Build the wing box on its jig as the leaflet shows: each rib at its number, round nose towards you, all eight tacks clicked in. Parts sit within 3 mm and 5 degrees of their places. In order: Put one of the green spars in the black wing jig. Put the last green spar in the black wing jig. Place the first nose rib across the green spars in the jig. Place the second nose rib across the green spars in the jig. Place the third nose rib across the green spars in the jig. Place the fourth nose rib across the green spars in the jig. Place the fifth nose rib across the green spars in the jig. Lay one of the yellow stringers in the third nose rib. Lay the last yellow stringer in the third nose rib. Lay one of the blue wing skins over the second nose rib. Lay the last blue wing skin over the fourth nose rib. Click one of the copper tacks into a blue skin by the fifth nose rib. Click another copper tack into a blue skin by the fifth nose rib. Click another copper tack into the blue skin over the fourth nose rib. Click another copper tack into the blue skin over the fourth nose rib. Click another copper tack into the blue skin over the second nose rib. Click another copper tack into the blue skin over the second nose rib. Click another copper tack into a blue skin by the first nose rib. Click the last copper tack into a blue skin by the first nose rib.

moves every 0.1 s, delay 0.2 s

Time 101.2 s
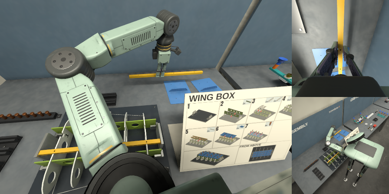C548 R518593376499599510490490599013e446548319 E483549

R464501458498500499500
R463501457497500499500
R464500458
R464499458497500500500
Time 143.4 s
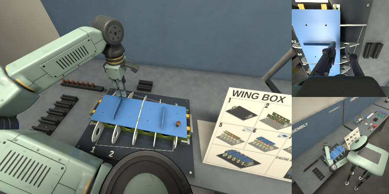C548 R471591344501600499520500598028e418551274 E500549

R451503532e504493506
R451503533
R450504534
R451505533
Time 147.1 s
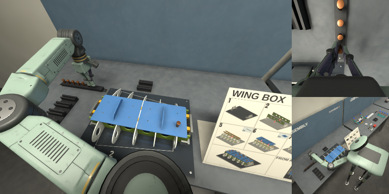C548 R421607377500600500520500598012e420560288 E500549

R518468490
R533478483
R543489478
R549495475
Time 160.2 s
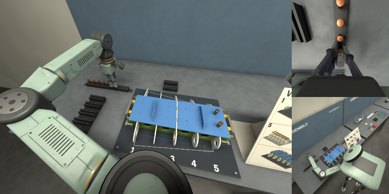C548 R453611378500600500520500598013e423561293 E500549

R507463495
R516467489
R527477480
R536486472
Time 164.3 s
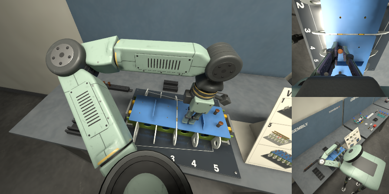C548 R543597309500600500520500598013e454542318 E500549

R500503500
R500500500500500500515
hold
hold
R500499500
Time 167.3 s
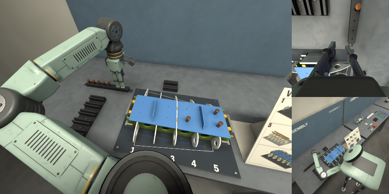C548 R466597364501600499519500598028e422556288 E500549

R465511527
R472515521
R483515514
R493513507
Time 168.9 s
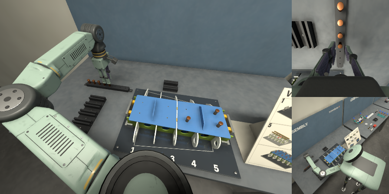C548 R444605380500600500519500598028e424557293 E500549

R500511500
R499515499
R499515499
R499512500
R500509500
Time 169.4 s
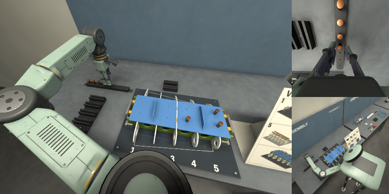C548 R444609380500600500519500598028e423559293 E500549

hold
hold
hold
R500500500500500500472
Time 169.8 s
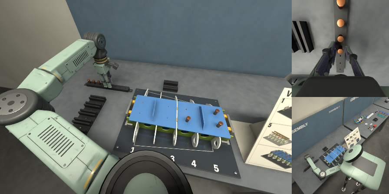C548 R444613380500600500519500598028e423561293 E500549

hold
hold
hold
hold
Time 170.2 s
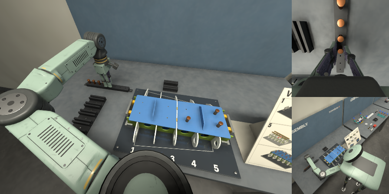C548 R444613380500600500519500598016e423561293 E500549

hold
hold
hold
R500495500
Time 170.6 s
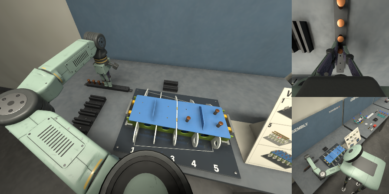C548 R444613380500600500519500598013e423561293 E500549

R500487500
R500476500
R500467500
R507465496
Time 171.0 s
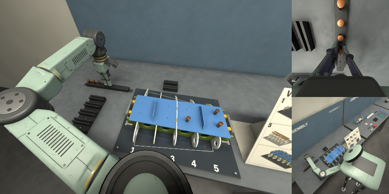C548 R444609380500600500519500598012e423560293 E500549

R518470490
R531477483
R540486478
R545492475
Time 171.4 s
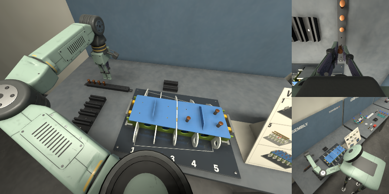C548 R449596377500600500519500598012e424553292 E500549

R547495474
R548495474
R549495473
R548496474
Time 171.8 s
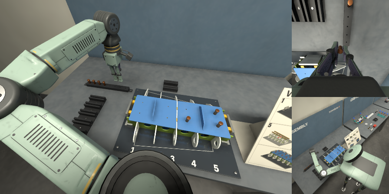C548 R468592367499600501519500598012e424549289 E500549

R549496473
R548495474
R549495474
R548495474
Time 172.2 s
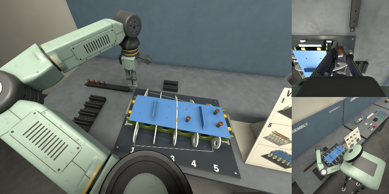C548 R488590356499600501519500598012e427545290 E500549

R549496473e514495518
R548496474e515501523
R549496474
R548495474e522498526
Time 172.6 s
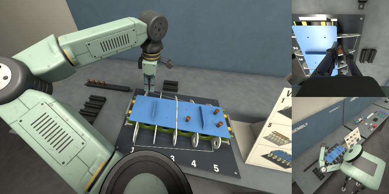C548 R508588345499600501519500598012e432541296 E500549

R548494474e526501530
R548495474e529499529
R546496476e532501530
R541498477e531501527
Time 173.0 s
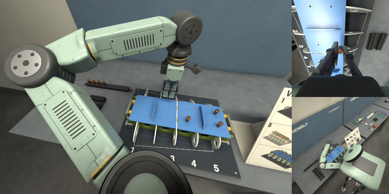C548 R528586334499600501519500598012e441540307 E500549

R534502481
R524506487
R512509493e510507510
R504508498e502512508
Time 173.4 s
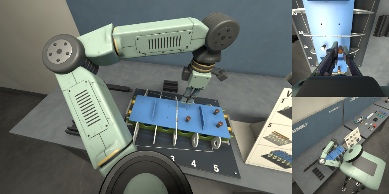C548 R544586325499600500520500598012e454539317 E500549

hold
hold
hold
R500507500
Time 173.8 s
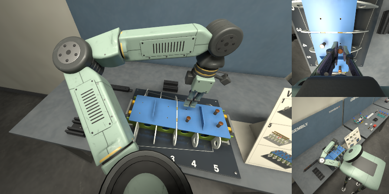C548 R546589324500600500519500598012e457541320 E500549

R500514500
R500516500
R500513501
R500510500
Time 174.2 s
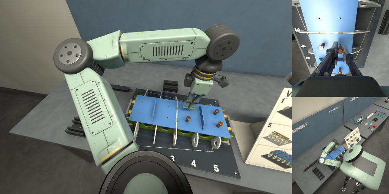C548 R546593324500600500519500598012e456542321 E500549

R500510500
R500511500
R500512500
hold
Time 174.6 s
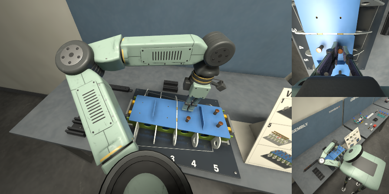C548 R546596324500600500519500598012e456544321 E500549

hold
R500504500
R500501500499500500515
R500500500
hold
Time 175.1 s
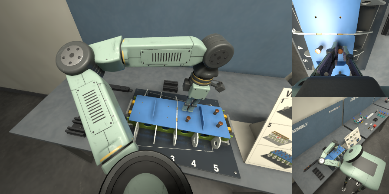C548 R546597324500600501519499598012e456545322 E500549

hold
hold
hold
R500498500
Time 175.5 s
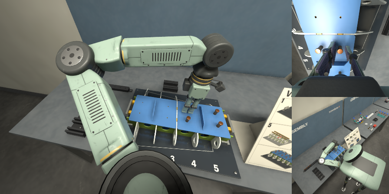C548 R546597324500600500519500598027e456545321 E500549

R500490500
R497482501
R485480508
R471484516
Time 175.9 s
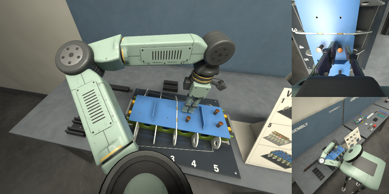C548 R546594324500600500520500598027e456544321 E500549

R459494522
R452502525
R450507526
R451507526e469510473
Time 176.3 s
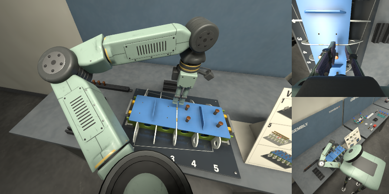C548 R533589331501600500519500598028e448546316 E500549

R450507526e472501469
R450507526e476504472
R450507526e479501472
R449508527e483497473
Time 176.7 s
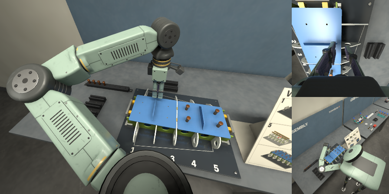C548 R512592342501600500519500598028e434551305 E500549

R449507527e485500477
R450507526
R450508526
R449508527
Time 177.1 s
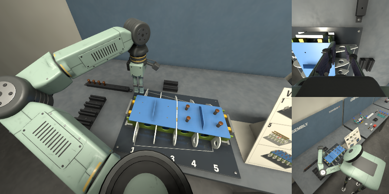C548 R491595353501600499519501598028e426552294 E500549

R450507526e496495489
R451507526e498491491
R451506527
R451507527
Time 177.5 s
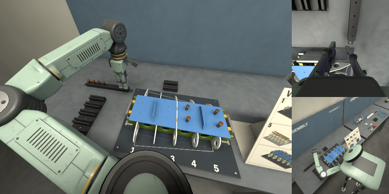C548 R469598364501600499519501598028e423554289 E500549

R451508527
R453507525
R460507522
R468508518
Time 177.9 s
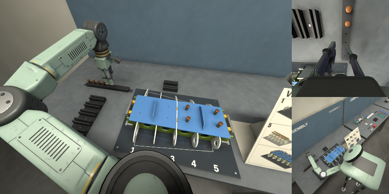C548 R449601375501600499519501598028e422556290 E500549

R479509513
R489509508
hold
hold
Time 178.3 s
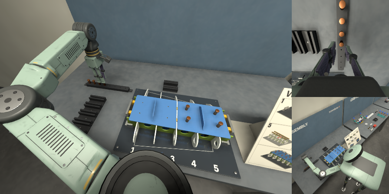C548 R436605381501600499519501598028e423558293 E500549

hold
R500500500
R500502501
R500509501
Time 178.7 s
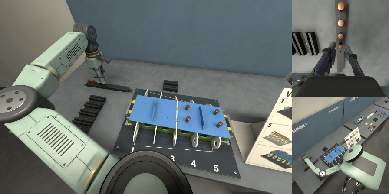C548 R436606381500600500519500598028e423559293 E500549

R501516501
R500518500
R500515500
R500509500
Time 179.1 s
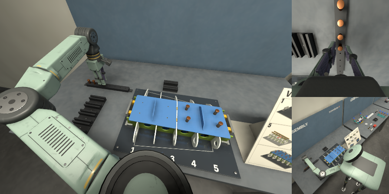C548 R436610382500600500519500598027e423561293 E500549

hold
hold
R500499500500500500472
hold
R500500500
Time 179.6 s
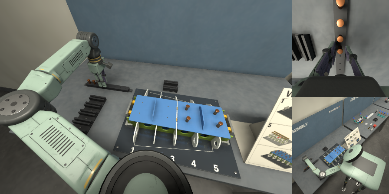C548 R436613382500600500519500598027e423563293 E500549

hold
hold
hold
hold
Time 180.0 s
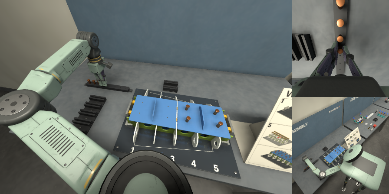C548 R436613382500600500519500598014e423563293 E500549

hold
R500499500
R500491500
R501481500
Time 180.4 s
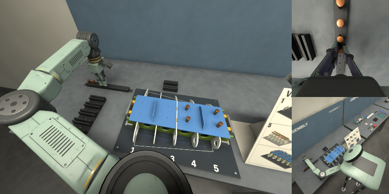C548 R436613382500600500519500598012e423563293 E500549

R502470498
R506465495
R518469486
R530479477
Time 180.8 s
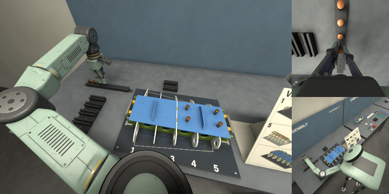C548 R436606381500600500519500598012e423559293 E500549

R538487470
R542491467
R544493465
R544494465
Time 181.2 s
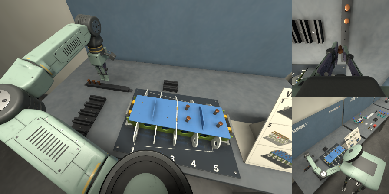C548 R447596373499600500519500598012e422553288 E500549

R544494466
R544494466
R545494465
R545494465
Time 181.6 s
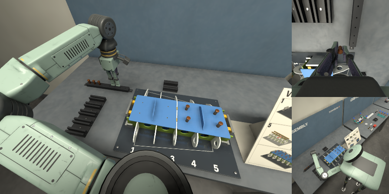C548 R465593359499600500519500598012e421550282 E500549

R545494465
R544494466
R545494465
R545494465
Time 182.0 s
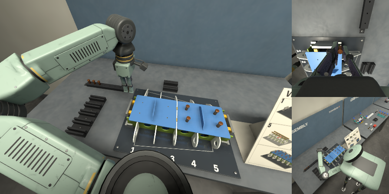C548 R483591344499600500519500598012e422546281 E500549

R545494465e510491513
R544494466e512497521
R544494466e515495524
R542495468e517498529
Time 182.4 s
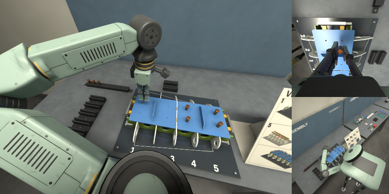C548 R501588330499600501519500598012e425540284 E500549

R537498472e517498527
R529503478e515503525
R518507486e510509521
R508509494e504513515
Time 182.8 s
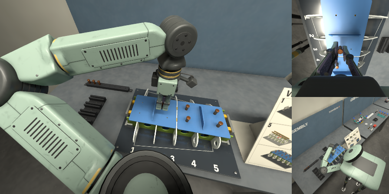C548 R518586317499600500520500598012e432538294 E500549

R502506499e500509508
hold
R500500500
hold
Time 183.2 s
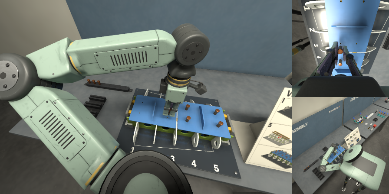C548 R523589313500600500520500598012e435542300 E500549

R500501500
R501507501
R501513501
R500515501
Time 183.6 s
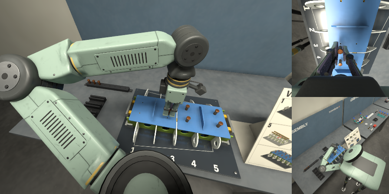C548 R523589313500600500519500598012e435542301 E500549

R500512500
R500511500
R500510500
R500511500
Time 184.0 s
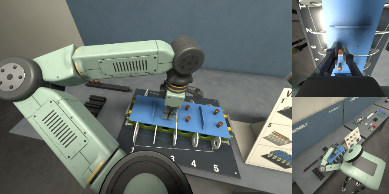C548 R524595313500600500519500598012e435544302 E500549

R500511500
R500510500
hold
hold
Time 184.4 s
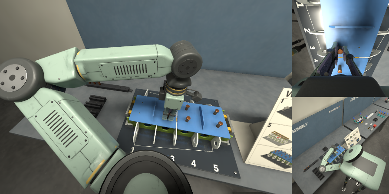C548 R524597314500600500519500598012e434545302 E500549

R500504500
R500501500500501500516
hold
R500500500
hold
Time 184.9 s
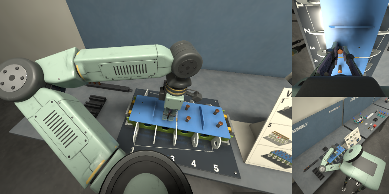C548 R524597313500600500520500598016e434545302 E500549

hold
hold
R500498500
R500491500
R498484501
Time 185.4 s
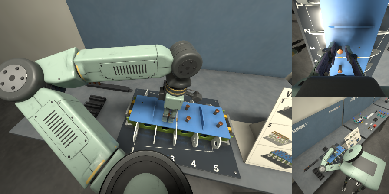C548 R524597313500600500520500598028e434545302 E500549

R488480509
R477482517
R466492525
R459502530e480518479
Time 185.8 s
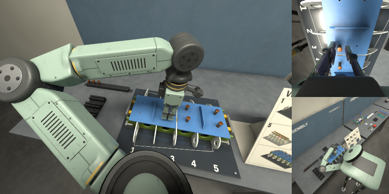C548 R522592315500600500520500598028e433544300 E500549

R456507532e480507470
R454507533e484505472
R455507533e487507478
R456508533e490500478
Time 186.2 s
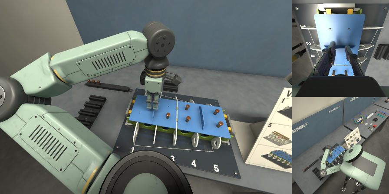C548 R506590326501600500520500598028e425550291 E500549

R455508532e493498481
R454507532
R456507532
R456508534e498500495
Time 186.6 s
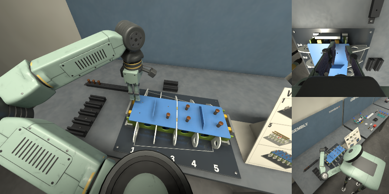C548 R487593340501600499520500598028e420551282 E500549

R456508533e501491495
R454507533e501495499
R455507534
R456507534
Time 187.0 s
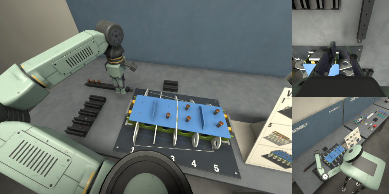C548 R469596353501600499520501598028e419552280 E500549

R455507534
R456507533
R457508533
R460508531
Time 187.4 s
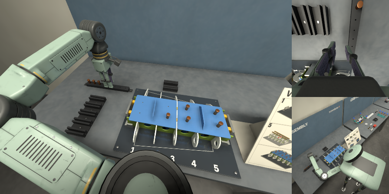C548 R450599367501600499520501598028e420555284 E500549

R464508527
R471508522
R482508515
R490508509
